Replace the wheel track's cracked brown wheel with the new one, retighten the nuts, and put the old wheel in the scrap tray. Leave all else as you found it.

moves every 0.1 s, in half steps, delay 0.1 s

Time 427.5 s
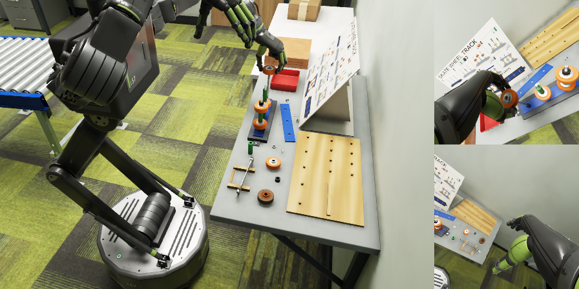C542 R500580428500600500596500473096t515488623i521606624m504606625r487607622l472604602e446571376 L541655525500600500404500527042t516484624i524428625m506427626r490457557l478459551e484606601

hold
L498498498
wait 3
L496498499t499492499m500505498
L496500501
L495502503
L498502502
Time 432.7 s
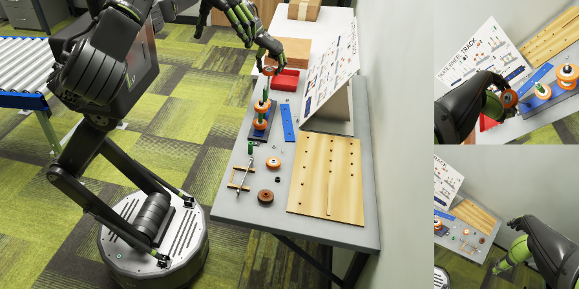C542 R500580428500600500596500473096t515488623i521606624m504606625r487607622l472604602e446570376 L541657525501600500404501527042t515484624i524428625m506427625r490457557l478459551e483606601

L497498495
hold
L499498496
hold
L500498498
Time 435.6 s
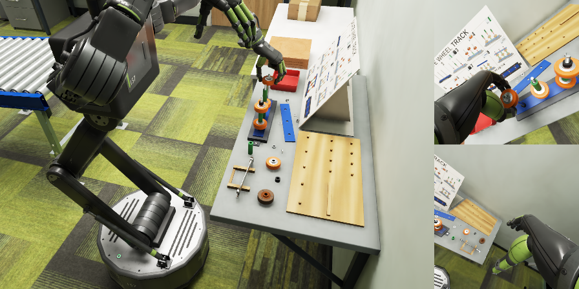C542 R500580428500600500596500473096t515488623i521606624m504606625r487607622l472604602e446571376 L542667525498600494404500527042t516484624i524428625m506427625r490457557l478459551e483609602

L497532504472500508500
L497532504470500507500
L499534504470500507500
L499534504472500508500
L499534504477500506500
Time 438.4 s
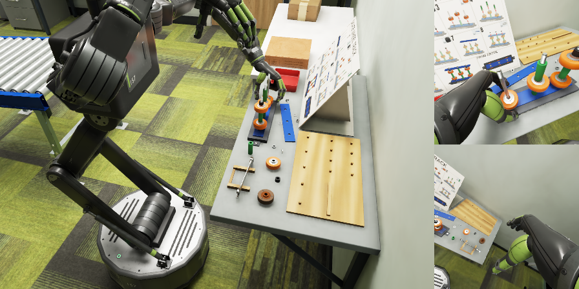C542 R500580428500600500596500473096t515488623i521606624m504606625r487607622l472604602e446571376 L541685526488590458404500527064t515493625i524414625m506414625r490459565l478461559e477615606

L492420499r500501501
L494422497
L496422497
L496420499
L498418500
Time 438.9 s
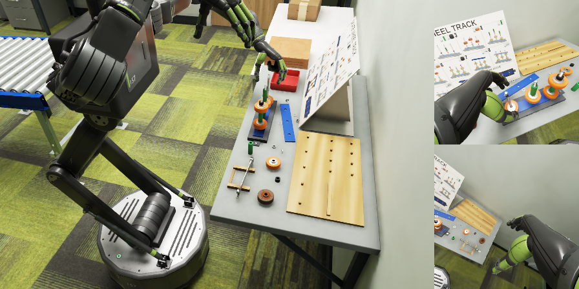C542 R500580428500600500596500473096t515488623i521606624m504606625r487607622l472604602e446571376 L541664526489590458404501527064t515493625i524414625m506414625r490460566l478461559e472612609

L496436497
L496468497
hold
hold
hold
hold
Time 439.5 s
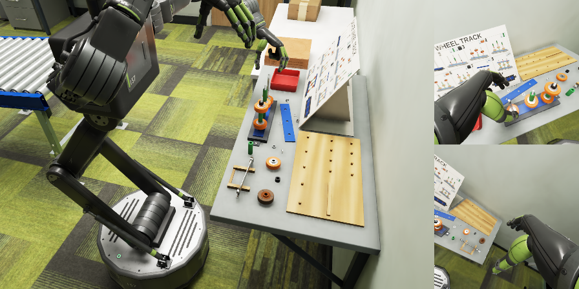C542 R500580428500600500596500473096t515488623i521606624m504606625r487607622l472604602e446571376 L540654526489590458404500527064t515493625i524414625m506414625r490460566l478461559e471610609

hold
Lt500502500i499497501m500505499
Lt500508500i496490501m499521490
Lt500514499i494485499m499535472
Lt500516498i493485497m500535460
Lt500512498m501520462
hold
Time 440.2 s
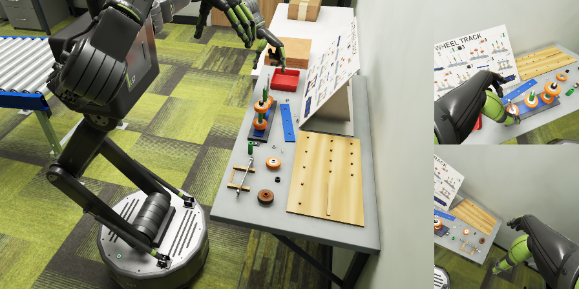C542 R500580428500600500596500473096t515488623i521606624m504606625r487607622l472604602e446571376 L540654526488590458404500527067t515506624i518399625m505449598r490460566l478461559e471610609

hold
Lm500500497
hold
Re500500500 L493494481502500500500t500484502i499518502e513490494
L483488443504500499500t500483502i499519502
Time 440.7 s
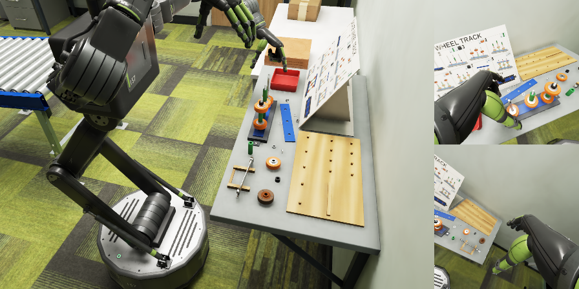C542 R500580428500600500596500473096t515488623i521606624m504606625r487607622l472604602e446571376 L540654525488590458404500527071t515512623i516395623m506456574r490460566l478461559e471610609

L476486411506500499500t500485501i500517501
L470492398509500497500t500490499i500512500
L468496398509500497500t500489499i500512500
L467496401509500497500t500487500i500512500e575480435
L469496402511500498500t500488500i500505500e577474425
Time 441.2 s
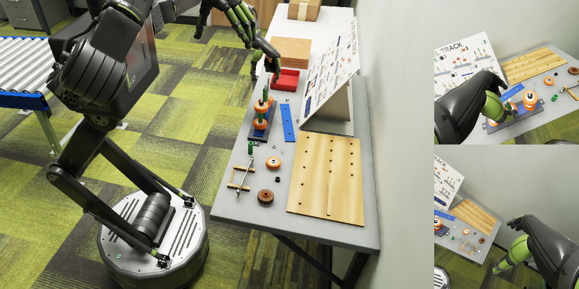C542 R500580428500600500596500473096t515488623i521606624m504606625r487607622l472604602e446571376 L534653502490593464404500527034t515489624i515422625m506456574r490460566l478461559e486607600

L470496400511500496500t500490500i500505500
L468498399509500497500t500499500i500505500
L470500400509500497500t501487497i502519496m500500498r500500498l501500499
L472516410509498497500t500497499i500505499m501500500r500500501l501500500
L474540427507498497500t501482496i502515496m500500498r500500498l500500499e542510407
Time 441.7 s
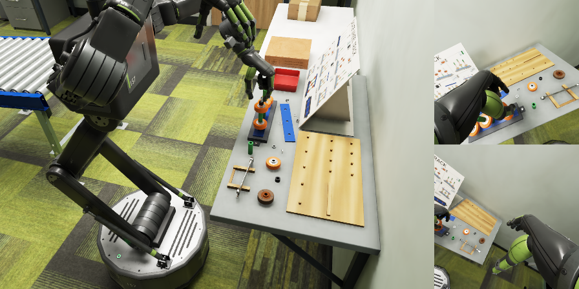C542 R500580428500600500596500473096t515488623i521606624m504606625r487607622l472604602e446571377 L526653475492596473404500527012t515474623i516437624m506456573r490460565l479461559e505602575

L477566445504500499500t500504502i499491502m500500501r500500501l500500501e530526430
L482586463e520544451
Re500502500 L487588480t499510502e511552467
L493566493
L496540499
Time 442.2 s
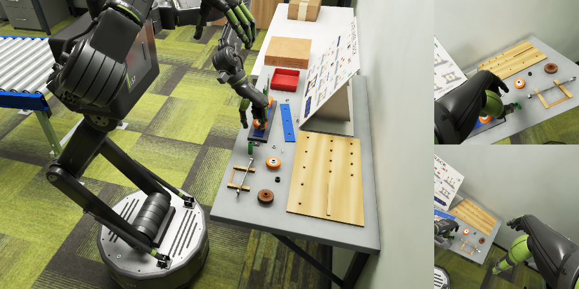C542 R500580428500600500596500473096t515488623i521606624m504606625r487607622l472604602e446571376 L522673464493597476404499527018t515476624i516430625m506456574r490460566l479461559e513610557

hold
L498502502
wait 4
L500498502
hold
hold
hold
L496520499
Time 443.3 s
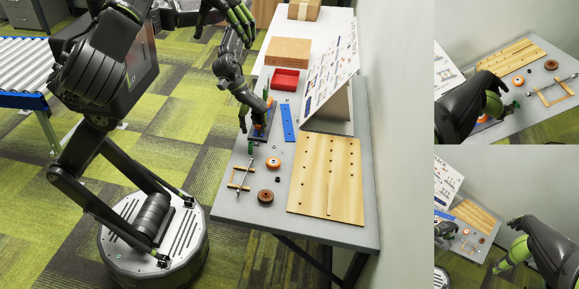C542 R500580428500600500596500473096t515488623i521606624m504606625r487607622l472604602e446570376 L522677464493597475404500527019t515477624i515430625m506456574r490460566l479461559e513613557

L494538497
L494542497
L496536497e500522490
L498532500e499518492
L498528500e499518494
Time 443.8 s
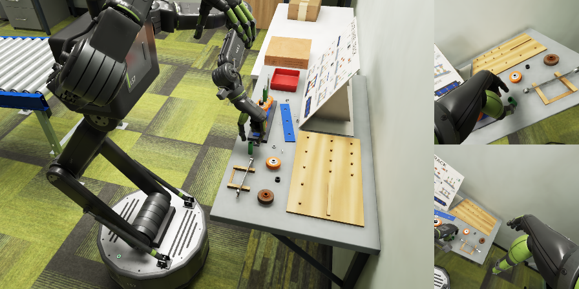C542 R500580428500600500596500473096t515488623i521606624m504606625r487607622l472604602e446570376 L521685463493597475404500527019t515477624i515430625m506456574r490460566l479461559e513619555

L498514500e499512496
Le500502500
hold
L498498502
hold
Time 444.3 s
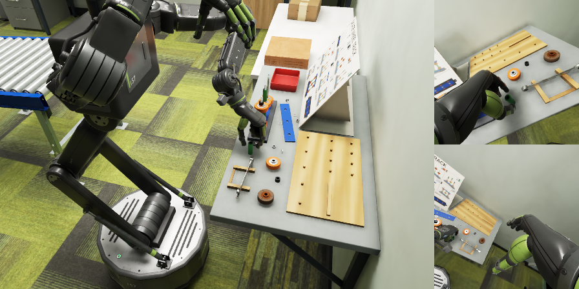C542 R500580428500600500596500473096t515488623i521606624m504606625r487607622l472604602e446570376 L521689463493597475404500527019t515477624i515430625m506456574r490460566l479461559e513621554

hold
Lt500495500i499504500
hold
Li500505500
Lt500496500i500505500
Li501505500
Lt500496500i501505500
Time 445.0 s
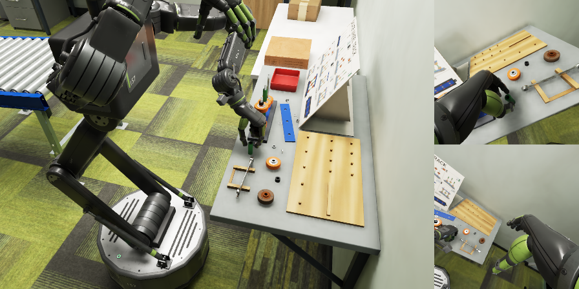C542 R500580428500600500596500473096t515488623i521606624m504606625r487607622l472604602e446570376 L521689463493597475404500527011t515472624i515435625m506457574r490460566l479461559e513621555

Lt500496500i501505500
Li500505500
Lt500501500
Lt500497499i500504499m500500499r500500499l500500499
Lt500495498m500500497r500500497l500500498
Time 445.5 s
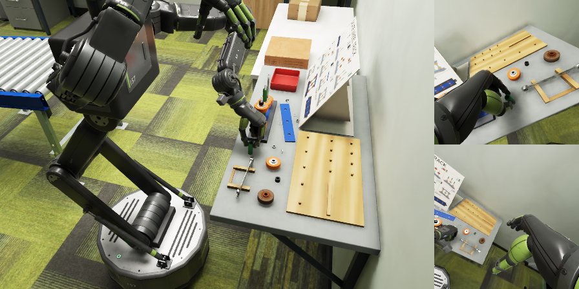C542 R500580428500600500596500473096t515488623i521606624m504606625r487607622l472604602e446570376 L521689463493597475404500527005t515469625i516441626m506456574r490460566l479461559e513621555

Lt501492498i501504498l500500497
Li501505499m500500497r500500497
Lm500500497r500500497l501499498
Lt500495499m500500497l500499498
Li501506498r500499498
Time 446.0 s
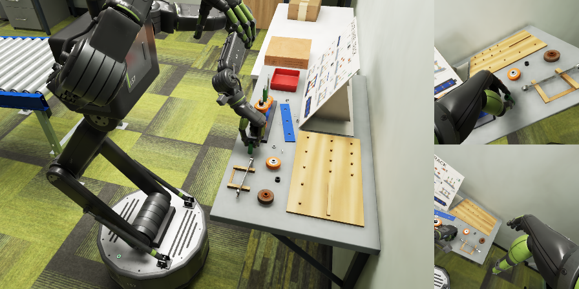C542 R500580428500600500596500473096t515488623i521606624m504606625r487607622l472604602e446570376 L521689463493597475404500527003t515467624i516441626m506456570r490460562l479460556e513621555

Lm500500498l500500499
L498490502
L500474502
L502452502
L501436506e501460508
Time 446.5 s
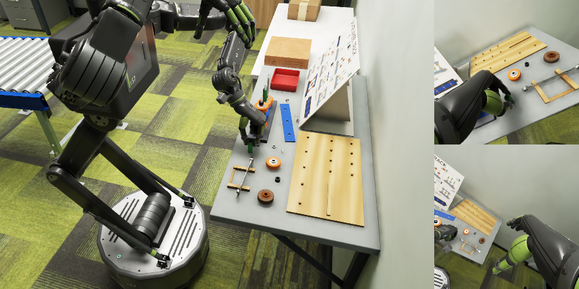C542 R500580428500600500596500473096t515488623i521606624m504606625r487607622l472604602e446570376 L521687463493597475404500527004t515467624i516442626m506456567r490459560l478460554e513620555

L502424511e499450516
Re500500500 L502412511e497444520
L504406513e493444517
L502404512e491442519
L503406517t501493498i500506498r500499499l500500499
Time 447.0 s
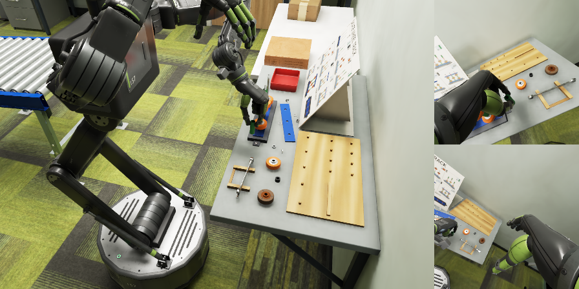C542 R500580428500600500596500473096t515488623i521606624m504606625r487607622l472604602e446570376 L523666465493597475404500526004t515467624i516442626m506456567r490459560l478460554e512607559

L506408523m500500499
L509430542
L515460567t501494499
L521484584e460500585
L522494591
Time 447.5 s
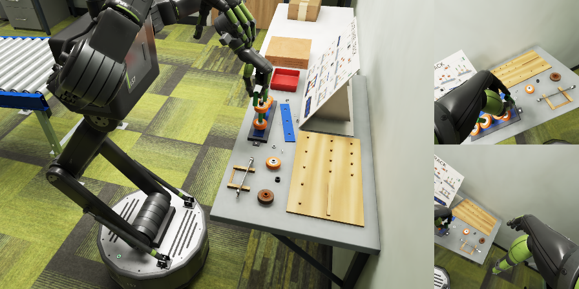C542 R500580428500600500596500473096t515488623i521606624m504606625r487607622l472604602e446571376 L525646475493597475404500526003t515467624i516442626m506456566r490458559l478460554e507597571

L524496589
L524500587
L527500585
L529500586
L529498586
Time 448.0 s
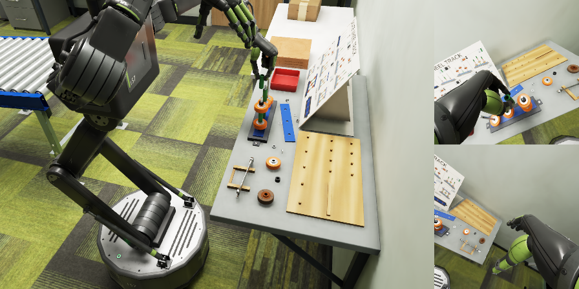C542 R500580428500600500596500473096t515488623i521606624m504606625r487607622l472604602e446570376 L532646499493597475404500527003t515467624i516442625m506456566r490458559l478460554e493601593

L528496588
L524498579
L519504560
L514508541t501493498m500500499r499500499
L509510530
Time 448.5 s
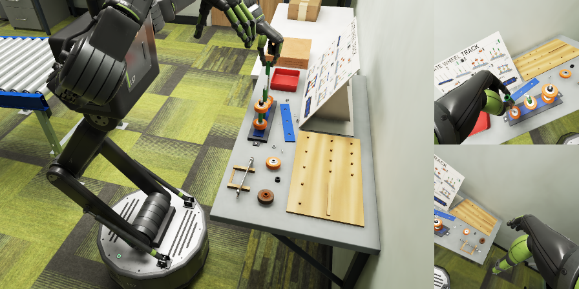C542 R500580429500600500596500473096t515488623i521606624m504606625r487607622l472604602e446570376 L539647521493597475404500527003t515467624i516442625m506456566r490458559l478460554e479606605

L503508521
L499504508
hold
hold
hold
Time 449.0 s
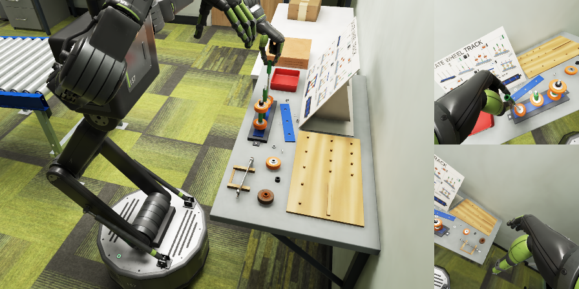C542 R500580428500600500596500473096t515488623i521606624m504606625r487607622l472604602e446570376 L541649525493597475404500527003t515467624i516442626m506456566r490458559l478460553e476607606

hold
hold
hold
L496496497
L497496495
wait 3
L498498500
L498502502
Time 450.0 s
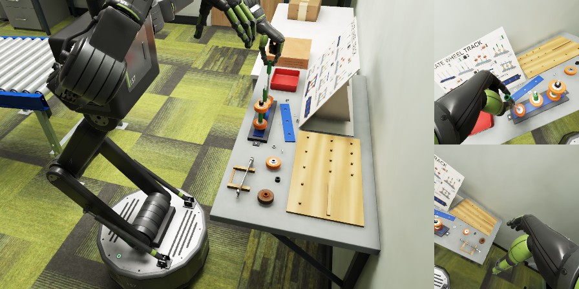C542 R500580428500600500596500473096t515488623i521606624m504606625r487607622l472604602e446570376 L541648525493597475404500527003t515467624i516442626m506456566r490458559l478460553e476607606

L498504502
L498504502
L498502500
L498500498
hold
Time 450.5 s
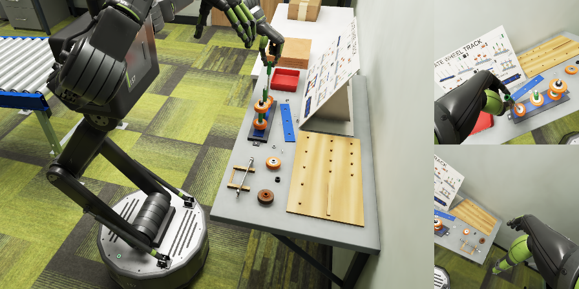C542 R500580428500600500596500473096t515488623i521606624m504606625r487607622l472604602e446570376 L541650525493597475404500527003t515467624i516442626m506456566r490458559l478460553e476608607

L498500500
L496500501
L495500503
L496500501
L496500497
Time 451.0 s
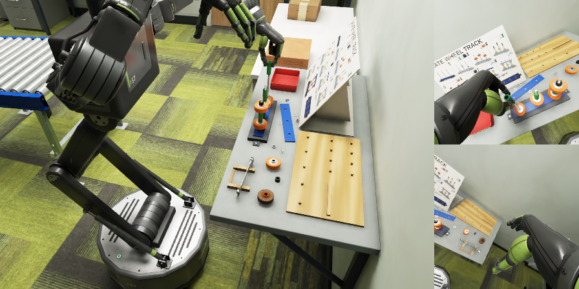C542 R500580428500600500596500473096t515488623i521606624m504606625r487607622l472604602e446570376 L541650526493597475404500527003t515467624i516442625m506456566r490458559l478460553e476608607

L497500495
hold
L498498500
L498498500
hold
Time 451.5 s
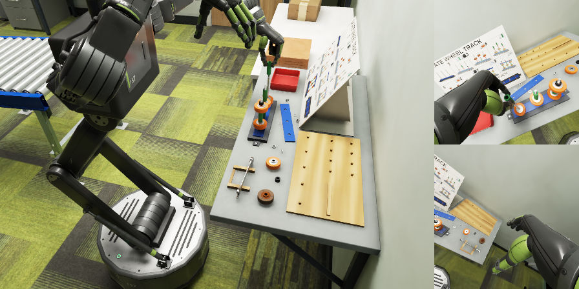C542 R500580428500600500596500473096t515488623i521606624m504606625r487607622l472604602e446570376 L541650525493597475404500527003t515467624i516442625m506456566r490458559l478460553e476608607

hold
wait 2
L496494497
L498488498500500498500
hold
hold
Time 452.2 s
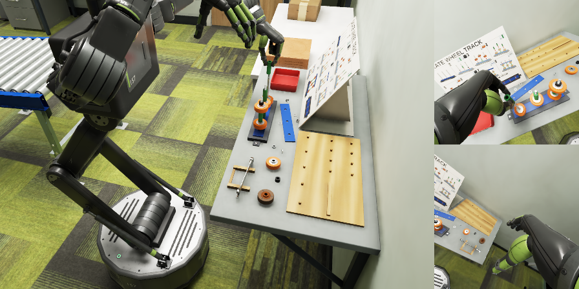C542 R500580428500600500596500473096t515488623i521606624m504606625r487607622l472604602e446570376 L541649525493597475404500527003t515467624i516442625m506456566r490458559l478460553e476607607

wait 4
L499498496
L499500496
L499502496
L498502498
L500500498
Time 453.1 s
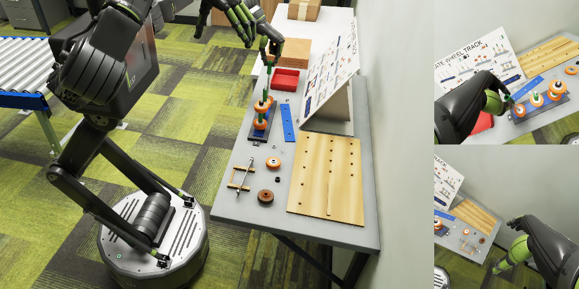C542 R500580428500600500596500473096t515488623i521606624m504606625r487607622l472604602e446570376 L541649525494597475404500527003t515467624i516442625m506456566r490458559l478460553e476607606

hold
L498500500
L496500501
L496498501
hold
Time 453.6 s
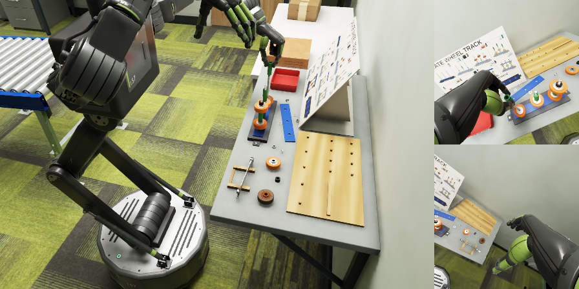C542 R500580428500600500596500473096t515488623i521606624m504606625r487607622l472604602e446570376 L541650525494597475404500527003t515467624i516442625m506456566r490458559l478460553e476608606

L496498499
L494498497
hold
L497498495
L499498496
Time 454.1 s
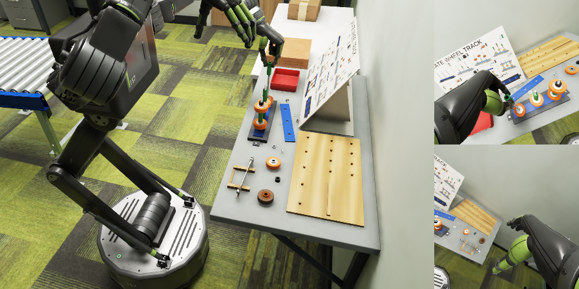C542 R500580428500600500596500473096t515488623i521606624m504606625r487607622l472604602e446570376 L541650525494597475404500527003t515467624i516442625m506456566r490458559l478460553e476608606

L501498496
hold
L498498500
L498500502
hold
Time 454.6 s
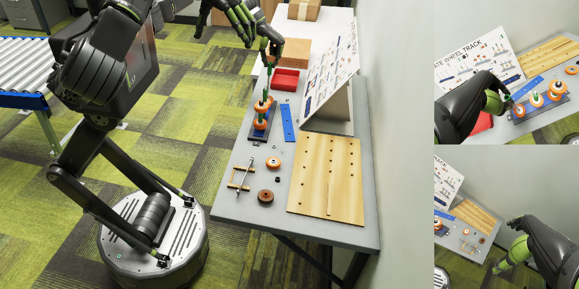C542 R500580428500600500596500473096t515488623i521606624m504606625r487607622l472604602e446570376 L541650525494597475404500527003t515467624i516442625m506456566r490458559l478460553e477608606

L496500501
L496500499
L498502500
L498502498
hold
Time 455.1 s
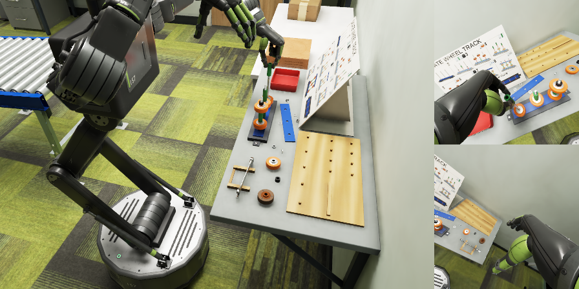C542 R500580428500600500596500473096t515488623i521606624m504606625r487607622l472604602e446570376 L541651525494597475404500527003t515467624i516442625m506456566r490458559l478460553e476608606

L498502498
L498504500
L498504500
L498504500
L498504500
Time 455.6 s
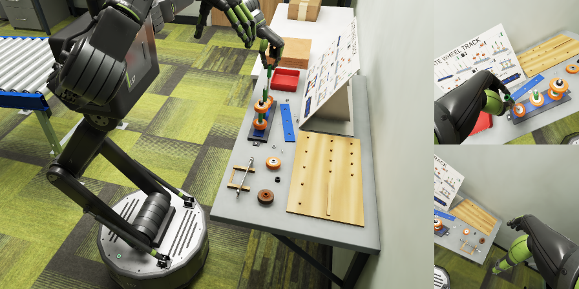C542 R500580428500600500596500473096t515488623i521606624m504606625r487607622l472604602e446570376 L541652525494597475404500527003t515467624i516442625m506456566r490458559l478460553e476608606

hold
hold
hold
L496514499
L496532499
L496540497
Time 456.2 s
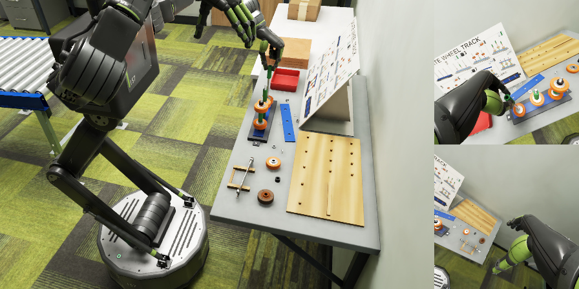C542 R500580428500600500596500473096t515488623i521606624m504606625r487607622l472604602e446570376 L541654525494597475404500527003t515467624i516442625m506456566r490458559l478460553e476609606

L498536498
L498536498
L498536500
L498536500500500500500
L498536500
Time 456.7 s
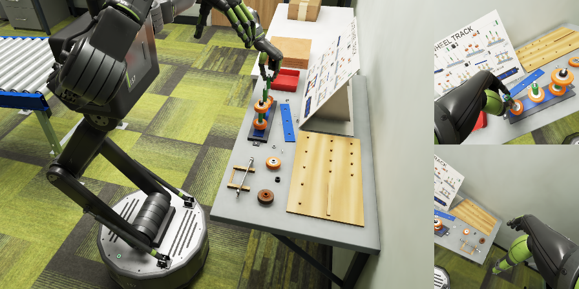C542 R500580428500600500596500473096t515488623i521606624m504606625r487607622l472604602e446570376 L541665525493597475404500527003t515467624i516442625m506456566r490458559l478460553e477611606

L498534500
L500530500
L498522498
L498516498
L498508498
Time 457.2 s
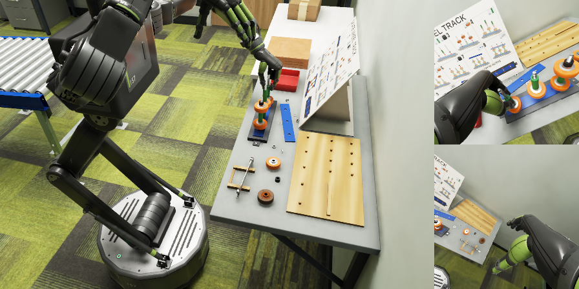C542 R500580428500600500596500473096t515488623i521606624m504606625r487607622l472604602e446570376 L541674525493597475404500527003t515467624i516442625m506456566r490458559l478460553e478613605

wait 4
Lt500495499i501504499
Lt500498500i500501500
Lt500501500i500499500
Lt500503500i499497500
Lt500505500i499495500
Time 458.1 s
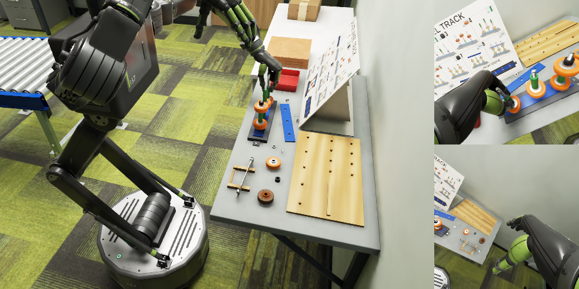C542 R500580428500600500596500473096t515488623i521606624m504606625r487607622l472604602e446570376 L541676525493597475404500527004t515468625i516442625m506456566r490458559l478460553e478613605

Lt500511500i499488500m500500502r500500502l500501502
Lt500507500m500499504r500499503l501501504
Li500493500m500500504r500499504
Lm500499504r500500502l501500504
Lm500500502r500500502l500500502
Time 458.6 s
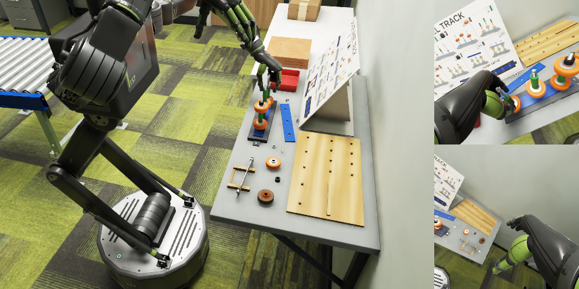C542 R500580428500600500596500473096t515488623i521606624m504606625r487607622l472604602e446570376 L541676525493597475404500527019t515477624i515430625m507456569r490457562l479461557e478613605

Lm500500502l500500502
Lm500500502r500500501
L498494500r500501501
L496470499m500500502
L496444497r500501501
L496430497
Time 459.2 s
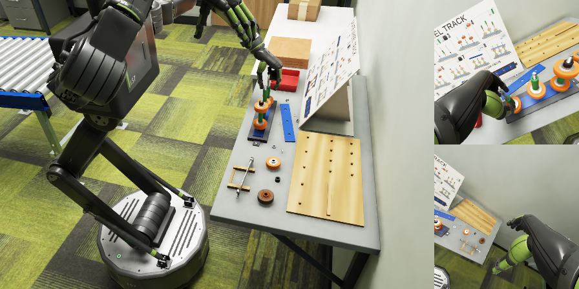C542 R500580428500600500596500473096t515488623i521606624m504606625r487607622l472604602e446570376 L541672525494597475404500527020t515477624i515429625m507456573r490458564l478461560e477613606

L496428499m500501501r500501501
L496430501
L498436500r500501501e498482500
L498460500
L498484498
